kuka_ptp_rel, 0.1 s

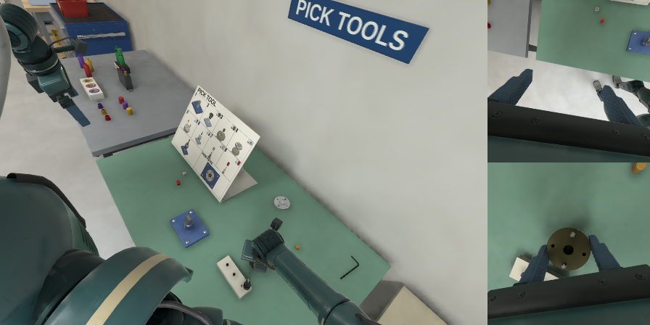R joints 60 74 -95 118 -128 53 48, 388 -316 36, 29 5 -96, 16 -99 0, 63. L joints 117 63 -88 122 98 -97 -155, 404 254 379, 30 2 -95, -54 -82 -19, 110. Torso joints 496. Base. Camera 29 -320 747, 71 20 -68, 37 -92 11

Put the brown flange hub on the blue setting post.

R: PTP_REL {A1 -0.05, A2 0.05, A3 0.01, A4 0.06, A5 -0.12, A6 -0.01, A7 0.08}
R: GRIP(52.3)
